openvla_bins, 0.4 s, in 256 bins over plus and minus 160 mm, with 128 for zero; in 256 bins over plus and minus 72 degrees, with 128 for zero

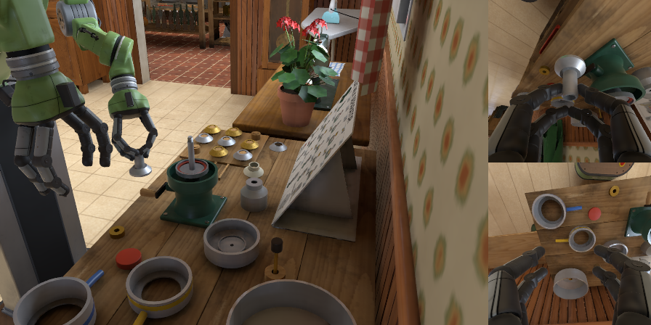R -255 14 595, 16 89 42, 37 -45 81, 72, tips 18 -44 147, 18 44 147, -18 44 147, -18 -44 147. L -248 -22 928, 23 97 -6, 92 -19 35, 16, tips 18 16 146, 18 -16 146, -18 -7 142, -18 4 141. Base. Camera 574, 1 -88 -48

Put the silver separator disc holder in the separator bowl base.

128 128 128 128 128 128 145 128 128 128 128 128 128 128 128 128 128 128 128 156 75 91 128 128 128 2 128 128 128 128 128 128 128 128 128 128 128 128 128 128 128
